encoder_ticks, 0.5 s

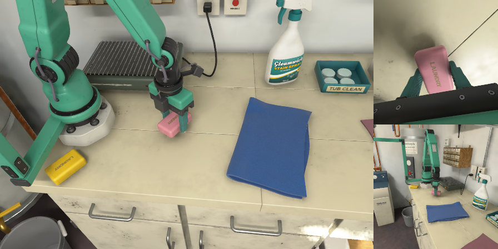R joints 1 12 142 26 -57, 273 -4 913, 0 0 -100, 83 -56 0, 54. Camera 409 -509 1465, -14 66 -74, 99 13 -7
2058,2184,3667,2340,1401,54

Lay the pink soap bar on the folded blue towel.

2043,2228,3456,2507,1663,44
